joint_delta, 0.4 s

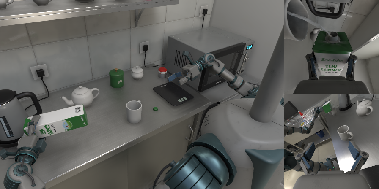R joints 20 58 -1 121 -62 65 -19, 417 -202 216, 23 92 -31, 86 -34 -37, 96. L joints 22 36 12 88 -76 54 36, 612 380 163, 78 -63 3, 5 11 99, 66. Torso joints 370. Camera -64 497 730, 57 -58 -58, -69 -72 3

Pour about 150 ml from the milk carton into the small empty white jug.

R499500501500500500500500 L500500500501500499502490
